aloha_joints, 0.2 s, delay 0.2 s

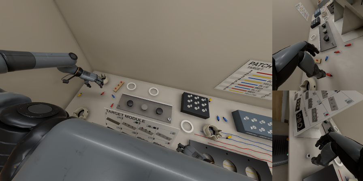R joints -63 44 -7 136 57 -36 -55, 173 -265 68, 0 0 -100, 63 78 0, 40, tips 17 18 123, 26 75 124, 6 74 124, -13 40 66. L joints 37 103 -69 103 145 -46 -91, 409 434 193, 0 0 -100, -36 93 0, 70, tips 17 -4 124, 27 -90 125, 6 -90 125, -13 -40 66. Torso joints 813. Base. Head 17 57. Camera 116 21 755, 52 16 -84, 29 -96 0
[0.649, 1.793, -1.208, 1.790, 2.524, -0.796, -1.583, 0.73, 0.017, -0.004, 0.124, 0.027, -0.090, 0.125, 0.006, -0.090, 0.125, -0.013, -0.040, 0.066, -1.093, 0.764, -0.118, 2.373, 0.994, -0.635, -0.966, 0.42, 0.017, 0.018, 0.123, 0.026, 0.075, 0.124, 0.006, 0.074, 0.124, -0.013, 0.040, 0.066, 0.813, 0.000, 0.000, 0.000, 0.299, 1.000]

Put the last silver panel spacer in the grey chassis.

[0.649, 1.794, -1.208, 1.790, 2.526, -0.796, -1.584, 0.72, 0.017, -0.004, 0.124, 0.027, -0.090, 0.125, 0.006, -0.090, 0.125, -0.013, -0.040, 0.067, -1.106, 0.735, -0.148, 2.339, 0.968, -0.599, -0.976, 0.42, 0.017, 0.018, 0.123, 0.026, 0.074, 0.124, 0.006, 0.074, 0.124, -0.013, 0.040, 0.066, 0.813, 0.000, 0.000, 0.000, 0.299, 1.000]
